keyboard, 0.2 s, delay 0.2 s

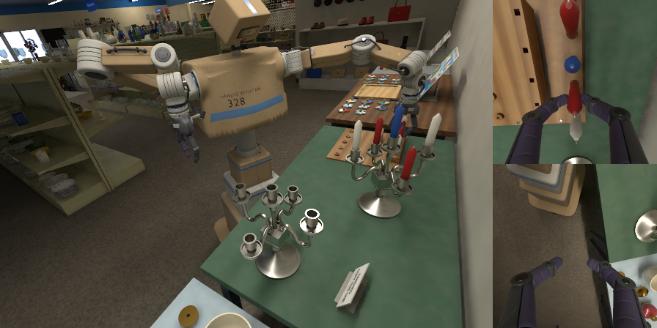R -233 376 694, 0 100 0, 63 0 -77, 38, tips 0 -28 146, 0 27 147. L 632 531 976, 0 100 -1, 83 0 -56, 15, tips 0 16 146, 0 -16 146. Base. Camera 637, -6 53 85, 99 12 0

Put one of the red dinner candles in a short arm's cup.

L> a6 r26 w4 x15
